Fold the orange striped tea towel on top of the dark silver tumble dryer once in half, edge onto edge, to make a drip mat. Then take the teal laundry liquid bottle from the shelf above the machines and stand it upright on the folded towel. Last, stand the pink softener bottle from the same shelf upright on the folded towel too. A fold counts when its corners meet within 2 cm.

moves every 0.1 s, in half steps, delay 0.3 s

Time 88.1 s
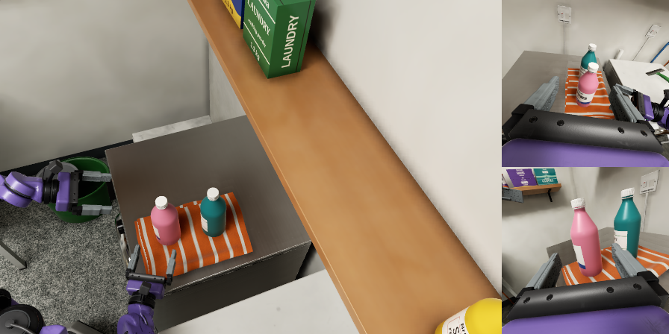C556 R450782367511500599599500489094e470720261 L420749392592534519521500402094e292757398

hold
hold
hold
hold
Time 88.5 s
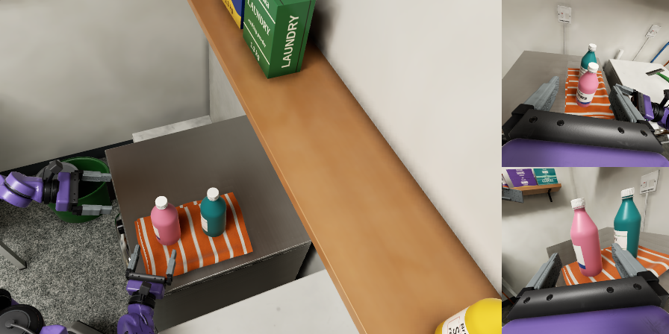C556 R450782367511500599599500489094e470720261 L420749392592534519521500402094e292757398

done
